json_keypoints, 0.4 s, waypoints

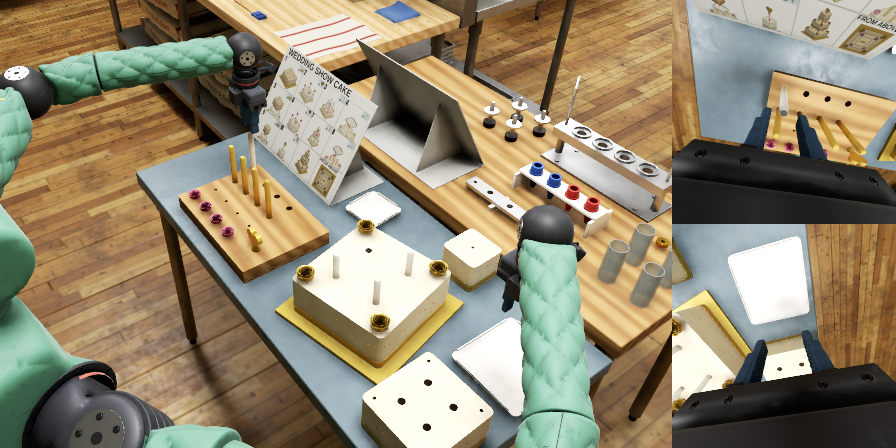R 701 -587 232, 1 1 -100, -35 -94 -1, 49. L 946 254 203, 0 0 -100, -34 -94 0, 36. Base. Camera -152 -743 1151, 63 41 -66, 56 -83 1
{"right": {"points": [699.8, -588.1, 352.4, 713.1, -554.9, 232.7, 688.7, -620.0, 232.1]}, "left": {"points": [945.7, 253.6, 322.8, 936.0, 227.8, 202.7, 955.3, 280.1, 202.8]}, "base": [0.0, 0.0, 0.000]}

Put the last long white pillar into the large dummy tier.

{"right": {"points": [700.1, -588.1, 352.2, 713.3, -554.9, 232.5, 689.0, -619.9, 231.9]}, "left": {"points": [945.0, 253.9, 267.7, 935.6, 227.4, 147.8, 955.3, 279.6, 147.7]}}
